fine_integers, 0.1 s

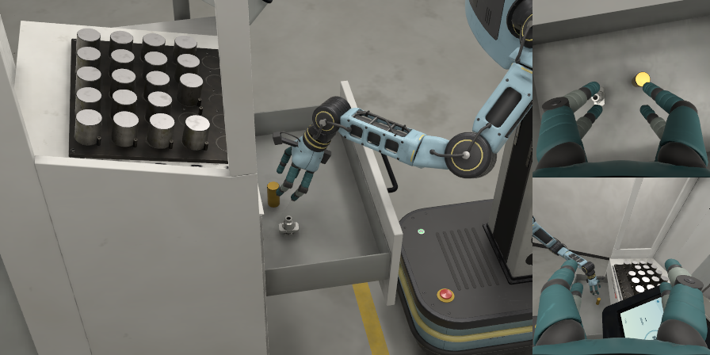R 518 -314 616, 24 97 -7, 92 -21 33, 112, tips 19 -66 131, 19 66 131, -19 66 131, -19 -66 131. L 574 124 113, 43 -7 -90, -17 -98 0, 56, tips 18 36 131, 19 -36 131, -19 -36 131, -19 36 131. Camera 791 1506 1484, -9 -71 -70, -99 15 -3
51756,-31417,61626,-12941,-14166,-15775,11170,1858,-6583,13116,1857,6568,13122,-1857,6568,13122,-1857,-6567,13122,57365,12442,11303,30132,-2655,6958,5553,1832,3582,13139,1857,-3591,13099,-1857,-3562,13102,-1857,3611,13127

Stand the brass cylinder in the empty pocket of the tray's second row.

51762,-31426,61629,-12941,-14180,-15780,11170,1858,-6583,13116,1857,6567,13123,-1857,6567,13123,-1857,-6567,13123,57985,9054,10610,29490,-3566,7963,5628,1834,3576,13143,1857,-3640,13092,-1857,-3556,13111,-1857,3554,13114
